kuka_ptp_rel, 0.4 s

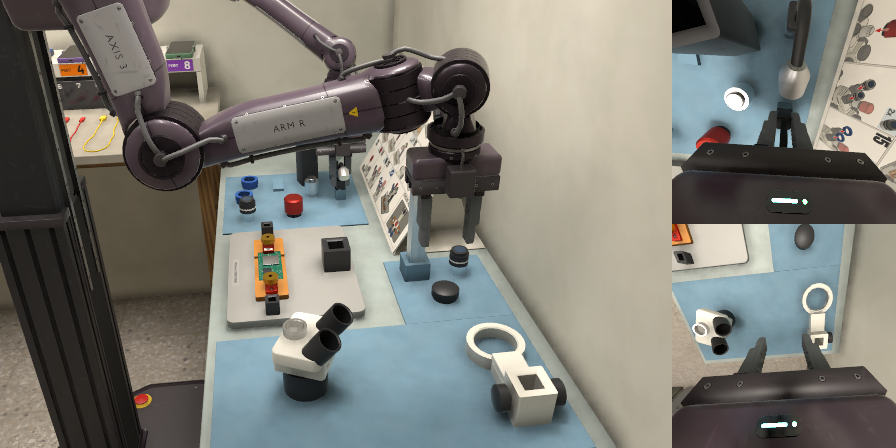R joints 11 4 2 94 16 -105 72, 501 -280 237, 0 0 -100, 100 0 0, 50. L joints 37 44 -72 67 -54 -23 11, 434 311 46, 0 0 -100, 100 4 0, 19. Torso joints 887. Base. Camera 269 -968 655, 10 86 -49, 99 -12 -1

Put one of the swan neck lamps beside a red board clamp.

R: PTP_REL {A1 -0.04, A2 0.00, A3 0.02, A4 0.05, A5 0.00, A6 0.00, A7 -0.01}
L: PTP_REL {A1 0.21, A2 1.06, A3 0.50, A4 1.99, A5 -1.18, A6 -0.44, A7 1.04}
L: GRIP(7.5)
